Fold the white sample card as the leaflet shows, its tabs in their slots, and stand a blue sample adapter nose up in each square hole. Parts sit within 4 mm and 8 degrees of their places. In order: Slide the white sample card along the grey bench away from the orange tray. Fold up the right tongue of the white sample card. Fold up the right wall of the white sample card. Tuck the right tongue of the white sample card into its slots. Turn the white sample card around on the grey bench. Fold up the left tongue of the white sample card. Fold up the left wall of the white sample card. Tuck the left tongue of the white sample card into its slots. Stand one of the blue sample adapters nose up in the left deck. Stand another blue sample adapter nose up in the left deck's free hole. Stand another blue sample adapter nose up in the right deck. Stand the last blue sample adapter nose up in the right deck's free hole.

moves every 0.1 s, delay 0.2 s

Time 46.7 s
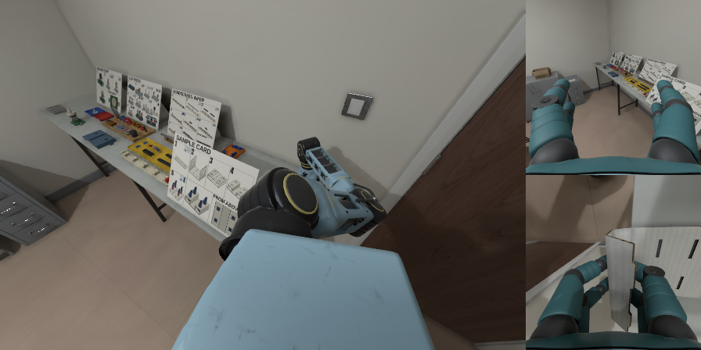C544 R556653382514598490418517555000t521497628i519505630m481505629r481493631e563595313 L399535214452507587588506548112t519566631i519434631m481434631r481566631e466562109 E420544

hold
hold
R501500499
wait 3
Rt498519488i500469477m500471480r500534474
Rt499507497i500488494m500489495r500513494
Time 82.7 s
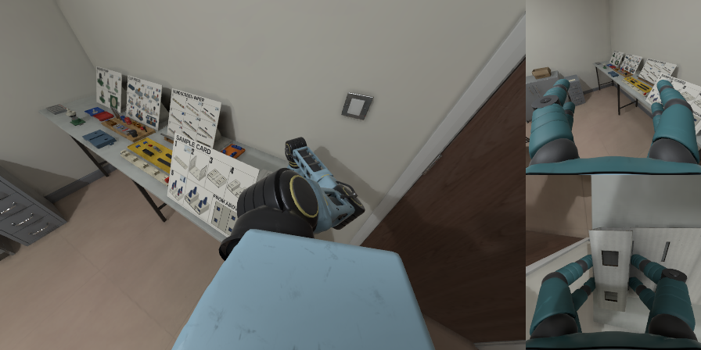C544 R544658391515599492412517545044t519470631i519530631m481530631r481470631e555599322 L399535214452507587588506548112t519566631i519434631m481434631r481566631e466562109 E420544

hold
hold
R500501500
hold
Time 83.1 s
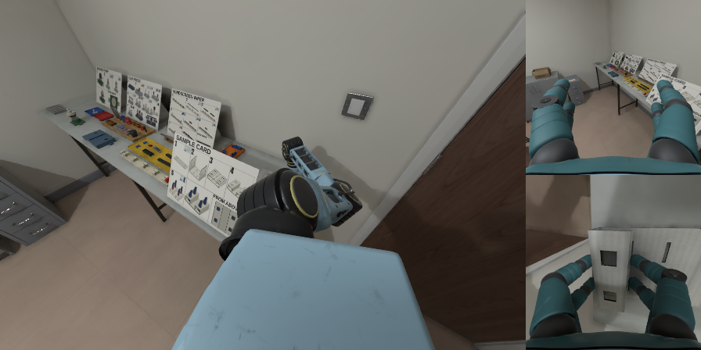C544 R543658391518598491413520545044t519469631i519529631m481530631r481469631e554599323 L399535214452507587588506548112t519566631i519434631m481434631r481566631e466562109 E420544

hold
Rt500503500i500495499m500495499r500506499
Rt500506499i500490498m500490498r500511498
Rt500508499i500488498m500488498r500513497
hold
Rm500490498
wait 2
R507499508500485499500
R513498515500470499500
R517498522500457499500
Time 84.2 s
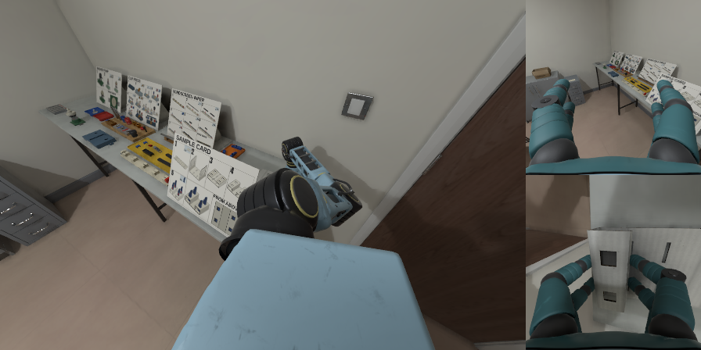C544 R543658391517598491412519544042t519470631i519528631m481528631r481470631e554599323 L399535214452507587588506548112t519566631i519434631m481434631r481566631e466562109 E420544

R516499524500452499500
R513499525500450499500
R508499525500449499500
R504499525501449499500e500494506
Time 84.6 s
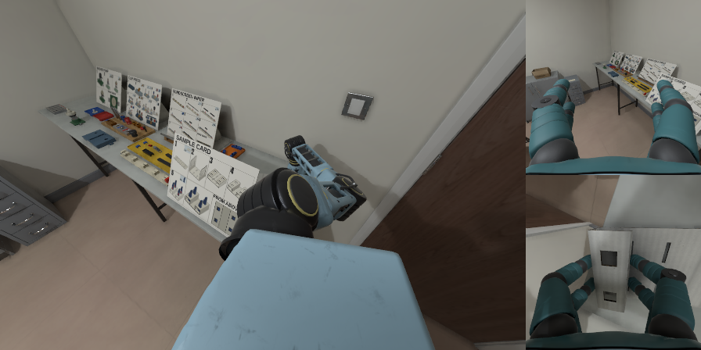C544 R548658398520598499402520504042t519470631i519528631m481528631r481470631e557593325 L399535214452507588588506547112t519566631i519434631m481434631r481566631e466562109 E420544

R500499524501449499500e497500504
R495499522501449499500e497501503
R491499520501449499500e499498502
R488499516501449499500e498502501
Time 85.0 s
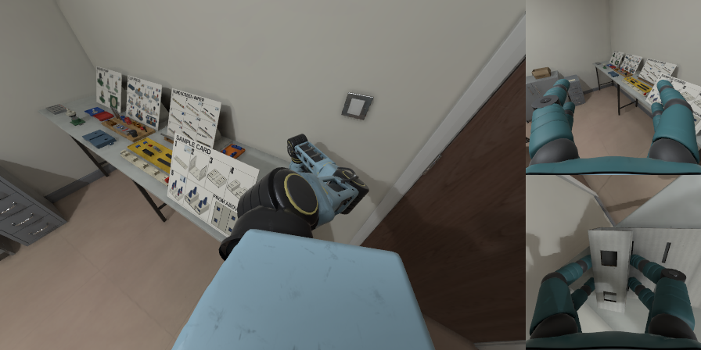C544 R549658407517598511418520446042t519470631i519528631m481528631r481470631e557592327 L399535214452507587588506547112t519566631i519434631m481434631r481566631e466562109 E420544

R486499513501449500500e498503500
R483500508501449500500e499503498
R481500505501449500500e498506497
R480500500501449500500e500505495
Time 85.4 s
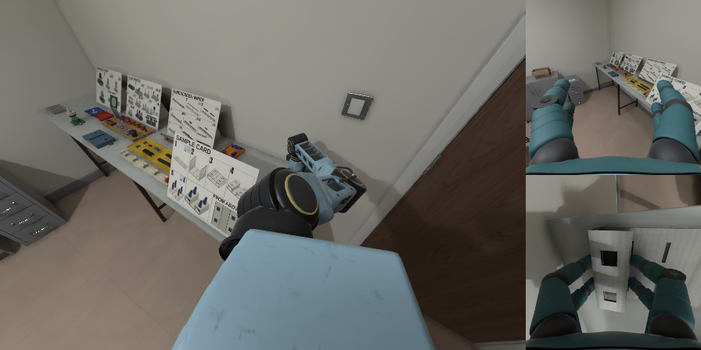C544 R545658412508598518458520411042t519470631i519528631m481528631r481470631e556592328 L399535214452507587588506548112t519566631i519434631m481434631r481566631e466562109 E420544

R479499496501449500500e502503495
R479499492501449500500e503504493
R480500487501449500500e503506491
R481500483500449500500e504505489
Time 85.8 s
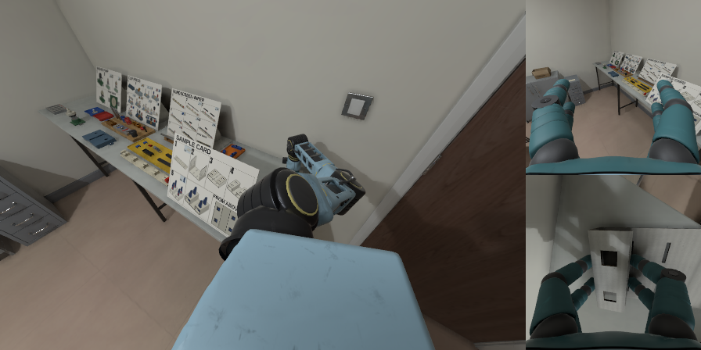C544 R539658412499598520504520402042t519470631i519528631m481528631r481470631e556593327 L399535214452507587588506548112t519566631i519434631m481434631r481566631e466562109 E420544

R483501479500449500500e506503489
R485501475500449500500e505506486
R488503473500452501500e505506485
R491502479500465501500
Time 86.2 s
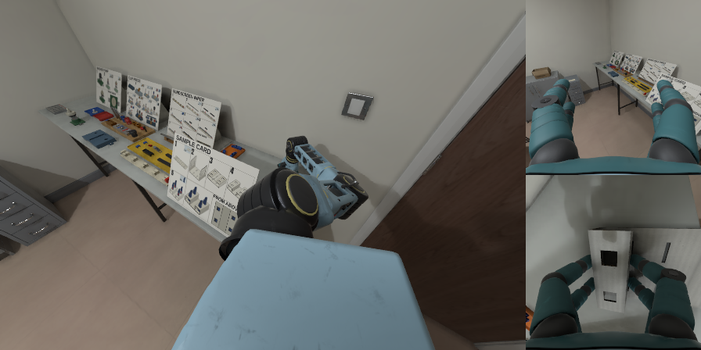C544 R532658405488598516561520423042t519470631i519528631m481528631r481470631e558594323 L399535214452507587588506548112t519566631i519434631m481434631r481566631e466562109 E420544

hold
R499501495500491501500
R500501498
hold
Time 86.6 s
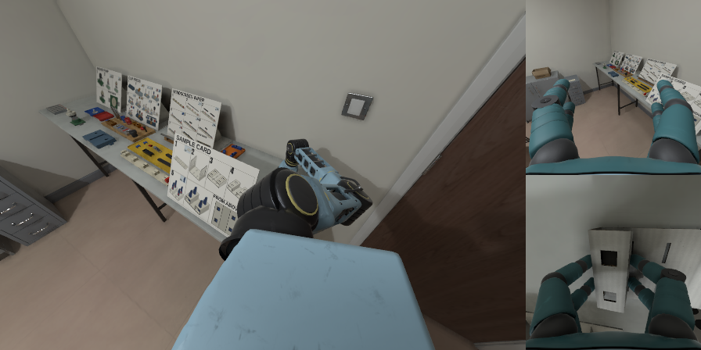C544 R530658400484598511581520444042t519470631i519528631m481528631r481470631e558595321 L399535214452507587588506548112t519566631i519434631m481434631r481566631e466562109 E420544

hold
R501500500t500505499i500492499m500492499r500509499
R501498500t500502500i500497500m500497500r500503500
R501489500t500499500i500501500m500501500r500499500e499504497
R500480500t500497500i500503500m500503500r500497500e499505496
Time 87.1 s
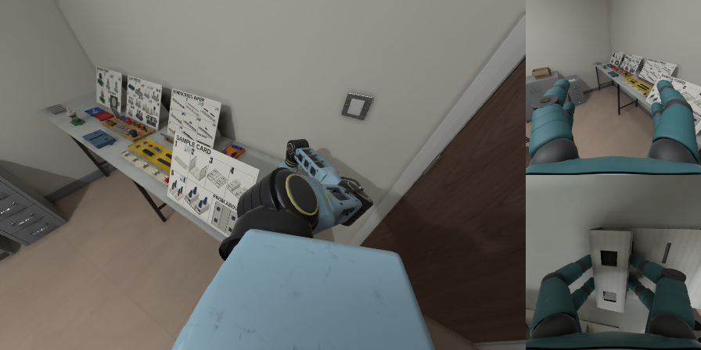C544 R530658400484598511581520445042t519470631i519528631m481528631r481469631e559595321 L399535214452507587588506548112t519566631i519434631m481434631r481566631e466562109 E420544

R500469500t500495500i500505500m500505500r500495500e500502497
R504463497501500501500t500490500i500511500m500511500r500490500e504499495
R524467484503500503500t500493500i500509500r500493500e508506476
R546476469504500506500m500507500e514509455
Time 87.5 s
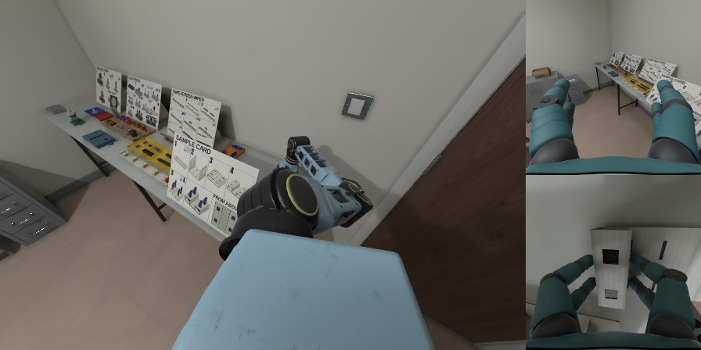C544 R530650400483598512581521445052t519465631i519533631m481533631r481465631e559596320 L399535214452507587588506548112t519566631i519434631m481434631r481566631e466562109 E420544

R565485456506500509500e517509439
R574491450506500510500e512510436
R578496447507500510500e506510438
R578501446507500510500e502507445
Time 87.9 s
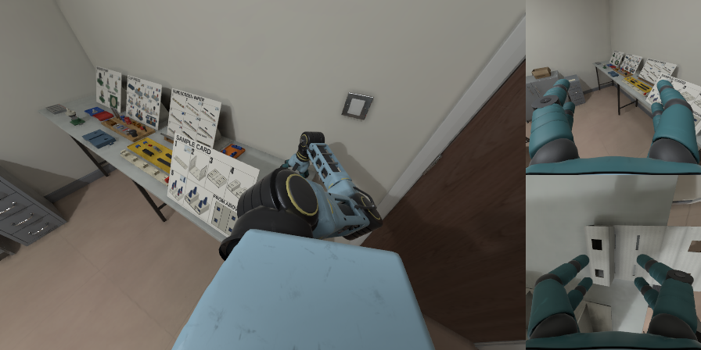C544 R543644391476596516580529447063t519460631i519539631m481539631r481461631e563599304 L399535214452507587588506548112t519566631i519434631m481434631r481566631e466562109 E420544

R578506446507500510500e502501452
R574508449506500510500e503496463
R555507462505501507500
R532504478
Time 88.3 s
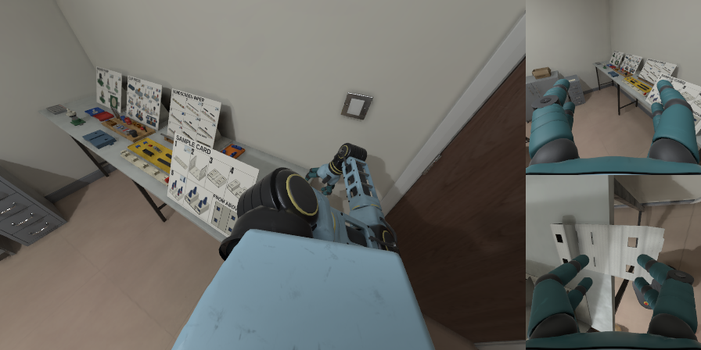C544 R566644375465591523576542450063t519460631i519539631m481540631r481460631e564600289 L399535214452507587588506548112t519566631i519434631m481434631r481566631e466562109 E420544

hold
R504500497500500500500
hold
hold
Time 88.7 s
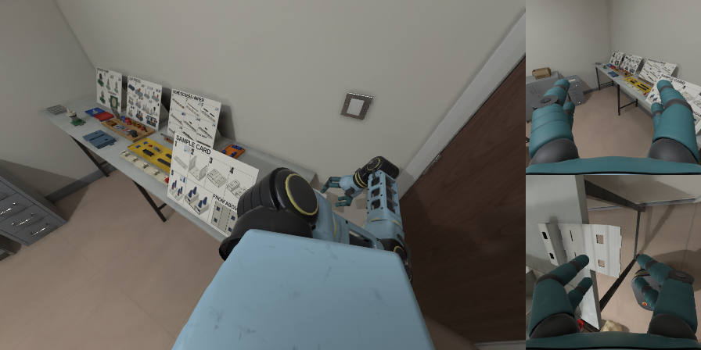C544 R577646368461588527573547451063t519460631i519539631m481540631r481460631e564599285 L399535214452507587588506548112t519566631i519434631m481434631r481566631e466562109 E420544

R503525496507500511500t500506500i500494500m500494500r500506500
R505547493514500522500t500512500i500488500m500488500r500512500
R503557495518501527500t500512500i500488500m500488500r500512500
R497550500517501525500i500492500m500492500r500508500
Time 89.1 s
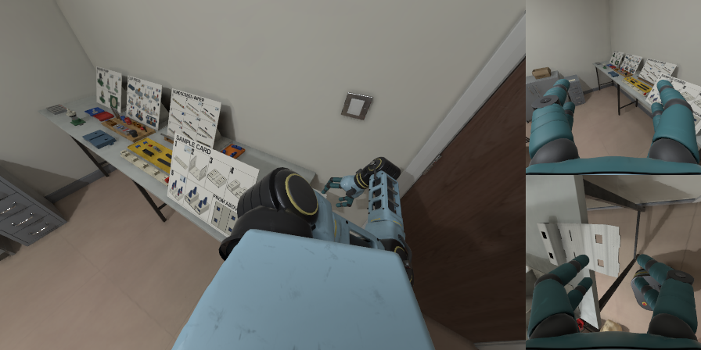C544 R578651367453583531569556454054t519465631i519535631m481536631r481464631e563601286 L399535214452507588588506547112t519566631i519434631m481434631r481566631e466562110 E420544

R489534507512501516500t500508498i500487497m500487497r500513497
R482519511507501508500t500504500i500496500m500496500r500505500
R479507514t500509498i500486496m500486496r500515496e489511504
R479502513t500518494i500474490m500474490r500527489
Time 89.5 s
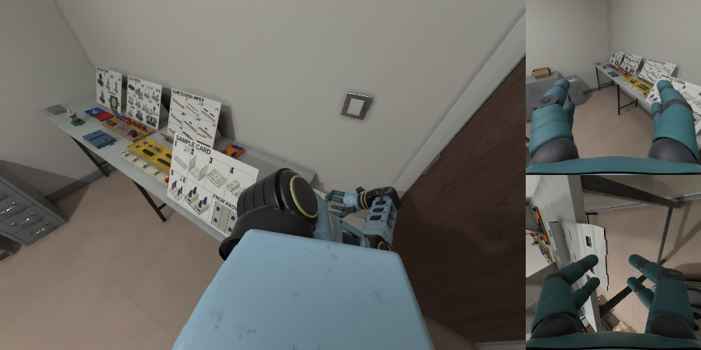C544 R575663368437565543554576464031t519476630i519523630m481523630r481477630e559606293 L399535214452507588588506547112t519566631i519434631m481434631r481566631e466562109 E420544

R485500510t500499501i500502501m500502501r500497501
Rr500490503
Rt500488504i500517505m500516505r500483505
Rt500495501i500509502m500509502r500491502
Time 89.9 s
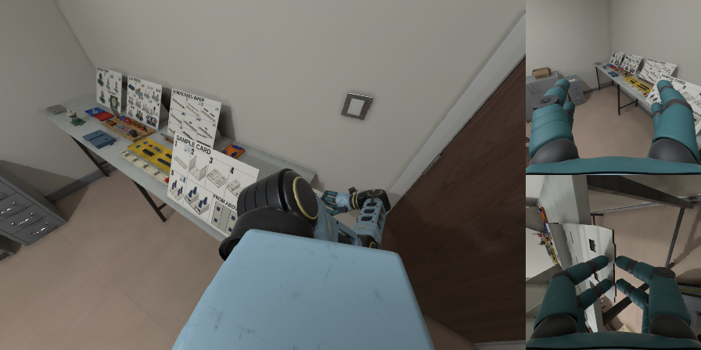C544 R570664372437564543553577464019t519481630i519516629m481517629r481484629e557608293 L399535214452507587588506548112t519566631i519434631m481434631r481566631e466562109 E420544

R499499500i500503501m500503501r500497501
hold
hold
R500500500
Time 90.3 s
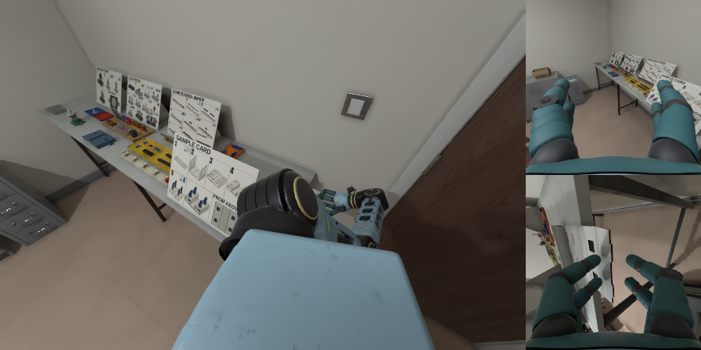C544 R570664372437564544553577464033t519476631i519525631m481525631r481475631e556608293 L399535214452507587588506548112t519566631i519434631m481434631r481566631e466562109 E420544

Rt500505500i500495500m500495500r500506500
Rm500494500
Ri500495500r500506500
Rt500505500i500495500m500494500r500506500
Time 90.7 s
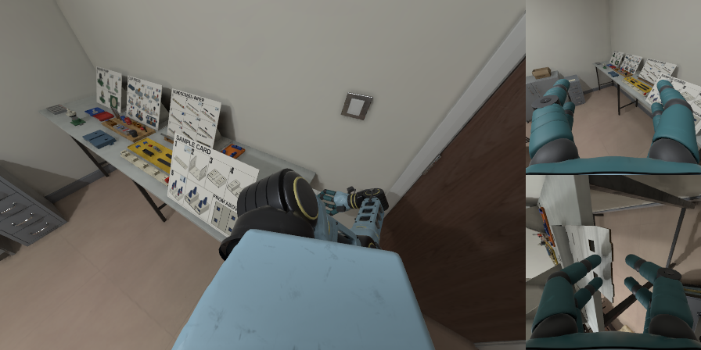C544 R570664372437564544553577464025t519480631i519521631m481521631r481480631e556608293 L399535214452507587588506548112t519566631i519434631m481434631r481566631e466562109 E420544

Rt500505500i500495500m500494500r500506500
Ri500495500m500494500r500506500
Rt500505500i500495500m500494500r500506500
Rt500505500i500495500m500494500r500506500
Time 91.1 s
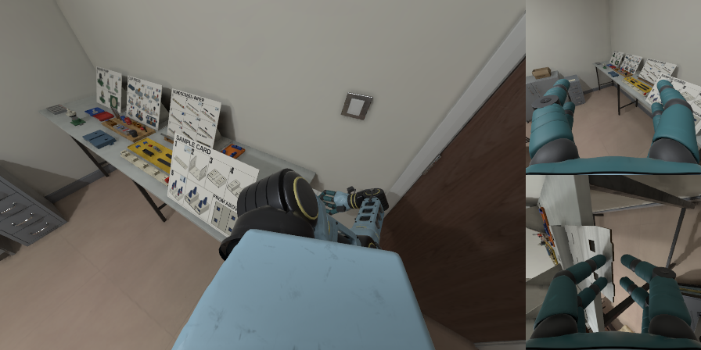C544 R570664372437564544553577464015t519485631i519516631m481514631r481486631e556608293 L399535214452507587588506548112t519566631i519434631m481434631r481566631e466562109 E420544

Rt500505500i500495500m500494500r500506500
Rt500505500i500495500m500494500r500506500
Rt500505500i500495500m500499499r500501499
Rt500501499i500498499m500496498r500504498
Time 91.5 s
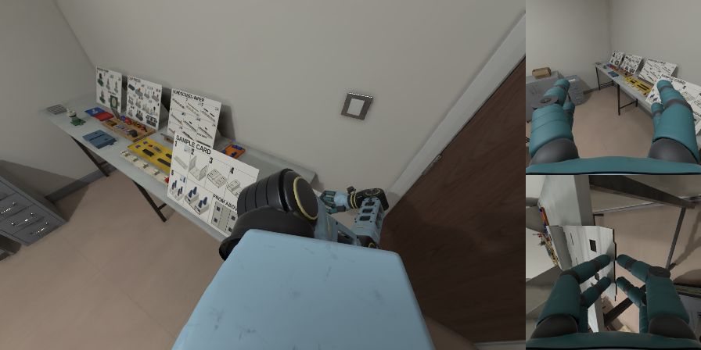C544 R570664372437564544553577464004t519490631i519511632m481511632r481489632e556608293 L399535214452507587588506548112t519566631i519434631m481434631r481566631e466562109 E420544

Rt500511494i500481490m500479489r500521489
Rt500522487i500466477m500463476r500536476
R499499500499500499500t500528480i500459465m500457464r500543464
R499496501493500490500t500526482i500461467m500460465r500540466
R498492502486500481500t500524484r500539467
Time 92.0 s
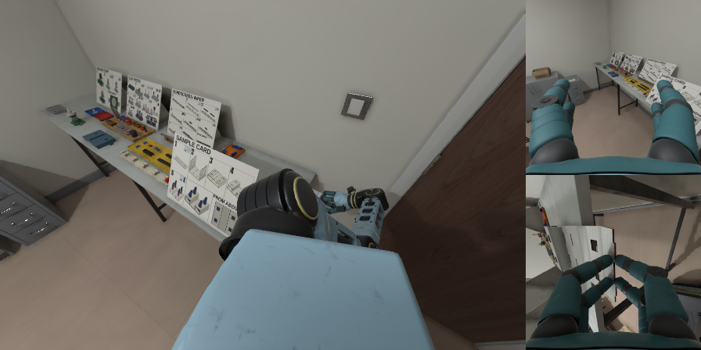C544 R570664372437564544553577464000t519494629i519508630m481507631r481493630e556608293 L399535214452507587588506548112t519566631i519434631m481434631r481566631e466562109 E420544

R497490504481500473500i500461467m500459465r500538468
R496490505479500469500t500523486e512488494
R495491506479500468500e512487503
R495492506479500468500e512487512
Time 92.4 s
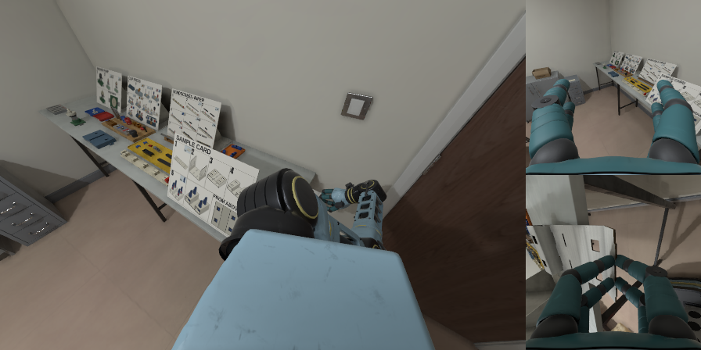C544 R569661373454583531569555453000t519495628i519508630m481508631r481495629e559606289 L399535214452507587588506548112t519566631i519434631m481434631r481566631e466562110 E420544

R494493507479500468500t500522486i500461466m500459464r500537470e512486521
R493495507478500467500e511486529
R492496507478500467500e508486537
R491497507478500467500e503487544
